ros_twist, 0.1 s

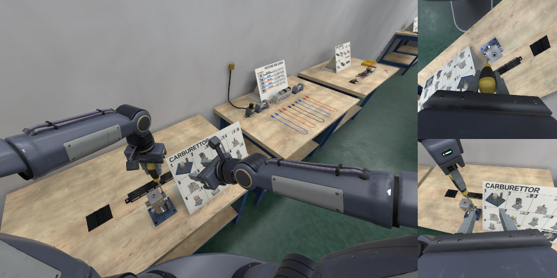R 376 9 324, 51 57 -64, 75 -67 0, 54. L 398 169 301, 0 0 -100, 11 99 0, 30. Base. Camera 54 -5 772, 72 -4 -69, -6 -100 0

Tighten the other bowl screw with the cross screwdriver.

right_twist: {linear: {x: 0.000, y: 0.000, z: 0.000}, angular: {x: 0.00, y: 0.00, z: 0.00}}
right_gripper: {position: 0.054}
left_twist: {linear: {x: -0.001, y: 0.001, z: 0.024}, angular: {x: 0.00, y: 0.00, z: 0.00}}
left_gripper: {position: 0.027}
cmd_vel: {linear: {x: 0.000, y: 0.000}, angular: {z: 0.00}}
